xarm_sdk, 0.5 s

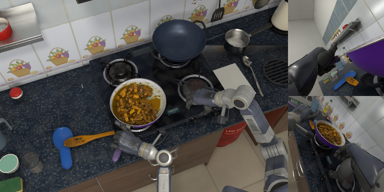R 542 -164 262, 13 11 -99, 76 63 17, 47, tips 15 16 125, 21 78 125, 4 78 125, -12 78 121, -28 80 109. L 593 185 184, 64 52 -57, -32 -50 -81, 0, tips 55 -100 78, 22 -33 67, 5 -34 63, -12 -34 55, -29 -44 64. Base. Camera 42 237 1351, 50 -17 -85, -36 -93 -2
right.set_servo_cartesian([542.5, -163.6, 262.2, 170.1, -0.3, 130.0])
right.set_gripper_position(417)
right.move_thumb(14.6, 15.7, 124.6)
right.move_index(21.2, 77.8, 125.5)
right.move_middle(3.6, 77.7, 125.4)
right.move_ring(-12.4, 78.2, 121.4)
right.move_little(-27.8, 79.8, 108.8)
left.set_servo_cartesian([593.2, 185.4, 184.0, -125.3, -8.9, -44.8])
left.set_gripper_position(0)
left.move_thumb(55.4, -99.8, 78.0)
left.move_index(21.8, -32.6, 67.3)
left.move_middle(5.1, -33.8, 63.3)
left.move_ring(-11.6, -34.0, 54.7)
left.move_little(-28.6, -43.9, 64.3)
base.move(0.0, 0.0, 0.0)

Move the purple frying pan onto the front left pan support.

right.set_servo_cartesian([541.9, -163.8, 262.5, 170.0, -0.3, 130.0])
right.set_gripper_position(419)
right.move_thumb(14.0, 16.0, 124.6)
right.move_index(21.2, 77.6, 125.5)
right.move_middle(3.6, 77.8, 125.4)
right.move_ring(-12.3, 78.2, 121.4)
right.move_little(-27.7, 79.7, 108.7)
left.set_servo_cartesian([594.4, 185.3, 172.3, -125.8, -11.9, -44.8])
left.move_thumb(64.8, -95.3, 80.2)
left.move_index(22.5, -37.9, 59.6)
left.move_middle(5.6, -38.0, 57.6)
left.move_ring(-11.6, -35.9, 50.7)
left.move_little(-28.6, -44.1, 63.4)
base.move(-0.1, 0.0, 0.0)
